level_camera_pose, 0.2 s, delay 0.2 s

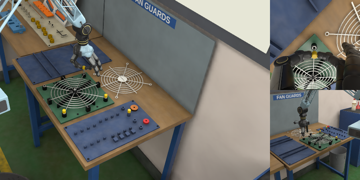R -193 1097 1513, 4 100 -1, 99 -4 -16, 12, tips 0 -20 157, 30 95 176, 0 15 160, -30 95 176. Camera 1164, 7 63 77, 99 -11 0
R452774628504600499599496484012t500500500i500500500m500500500r500500500

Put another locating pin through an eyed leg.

R452777629505600499599495484000t500507497m500487494
